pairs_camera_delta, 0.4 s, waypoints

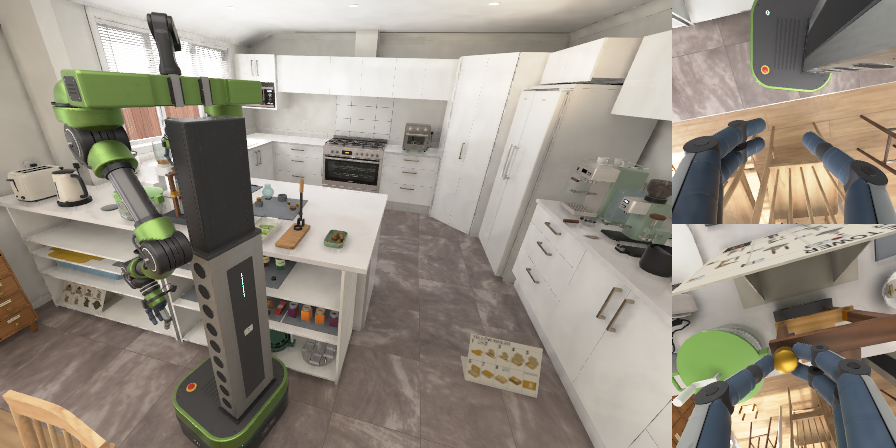R -970 -364 1677, -4 90 43, 92 20 -33, 16, tips 0 -17 145, 12 18 146, -12 14 146. L -665 377 1072, -4 90 43, 86 25 -44, 40, tips 0 29 145, 12 -28 146, -12 -28 146. Base. Camera 1675, 4 -90 -44

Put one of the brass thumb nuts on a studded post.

R: position x=+0 y=+1 z=+1 rotation rx=+0.3 ry=+1.3 rz=+0.9 grip=+8 thumb thumb_x=+0 thumb_y=-5 thumb_z=+0 index index_x=+0 index_y=+5 index_z=+0 middle middle_x=+0 middle_y=+5 middle_z=+0 | L: position x=+0 y=+0 z=+0 rotation rx=+0.0 ry=+0.0 rz=+0.0 grip=-1 thumb thumb_x=+0 thumb_y=+0 thumb_z=+0 index index_x=+0 index_y=+1 index_z=+0 middle middle_x=+0 middle_y=+1 middle_z=+0 | base forward=+0 left=+0 turn_left=+0.0
